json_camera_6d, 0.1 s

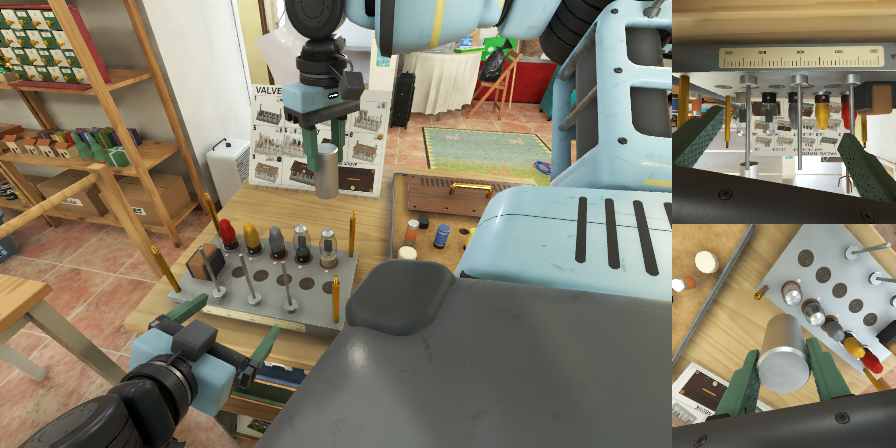R -18 -111 476, 1 77 64, -76 43 -49, 42. L -148 140 411, 21 -21 96, -92 -37 12, 110. Base. Head -55 40. Camera 1325, 0 -77 -64
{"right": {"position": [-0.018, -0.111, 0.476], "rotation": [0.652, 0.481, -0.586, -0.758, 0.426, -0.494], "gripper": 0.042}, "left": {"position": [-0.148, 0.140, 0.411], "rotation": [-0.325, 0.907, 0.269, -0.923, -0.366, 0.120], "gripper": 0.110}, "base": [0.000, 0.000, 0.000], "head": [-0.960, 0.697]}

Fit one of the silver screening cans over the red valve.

{"right": {"position": [-0.069, -0.113, 0.477], "rotation": [0.652, 0.486, -0.582, -0.758, 0.422, -0.497], "gripper": 0.036}, "left": {"position": [-0.148, 0.140, 0.411], "rotation": [-0.325, 0.907, 0.269, -0.923, -0.366, 0.120], "gripper": 0.110}, "base": [0.000, 0.000, 0.000], "head": [-0.958, 0.697]}
